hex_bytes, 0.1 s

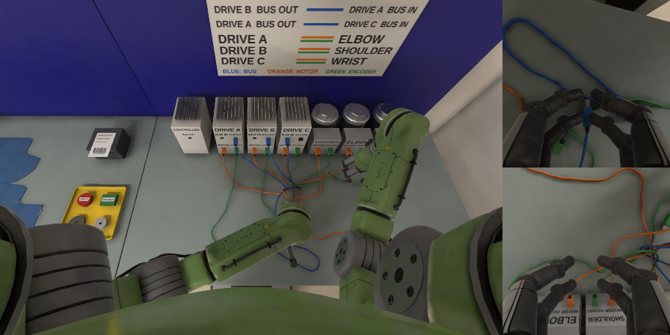R 345 650 319, -1 100 2, -100 -1 1, 29, tips 19 -23 147, 18 22 146, -18 23 146, -18 -22 146. L 94 763 131, -1 100 2, -98 -1 -18, 8, tips 19 13 144, 18 -11 144, -18 -11 143, -18 10 144. Base. Head 0 62. Camera 1646, 0 88 47, 100 0 0

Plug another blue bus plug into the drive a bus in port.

800800800800800800C4680080080080080080080080080080080080080380184D800800800D55800800800800800800800800800800800800800800800800800
